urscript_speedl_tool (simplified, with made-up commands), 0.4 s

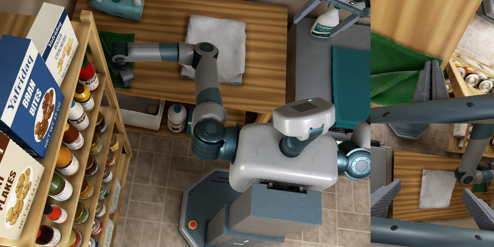R 462 948 714, -31 95 4, -94 -31 12, 128. L -194 1514 788, 0 100 0, 45 0 -89, 2. Camera 2403, 5 93 36, 100 -5 0

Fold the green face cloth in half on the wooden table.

right: speedl(in_tool([0.000, 0.000, 0.000, 0.00, 0.00, 0.00]), a=5)
right: rq_move(0)
left: speedl(in_tool([0.000, 0.000, 0.000, 0.00, 0.00, 0.00]), a=5)
left: rq_move(255)
